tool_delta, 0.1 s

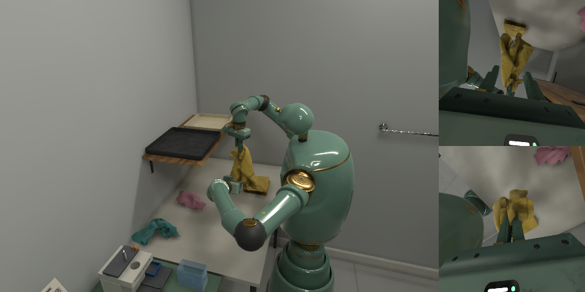R 80 624 1255, 0 100 0, -74 0 68, 5. L 44 703 1061, 34 40 85, -93 1 36, 53. Base. Camera 1010, -1 43 90, 100 3 0

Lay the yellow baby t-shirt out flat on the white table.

R500501494500500489495 L501500519503491501497 B500500500
